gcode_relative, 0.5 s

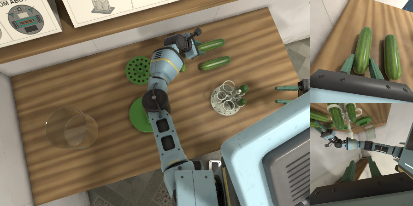R 378 -104 269, 7 99 -14, -100 7 0, 38. L 669 125 25, 21 -68 -71, -96 -30 0, 42. Base. Camera 184 353 1118, 19 0 -98, 0 -100 0

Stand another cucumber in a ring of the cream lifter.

T1 G91 G1 X0.5 Y-0.1 Z0.4
T2 G91 G1 X-10.5 Y-5.7 Z62.5 A1.5 B-3.8 C-5.6 S35.0
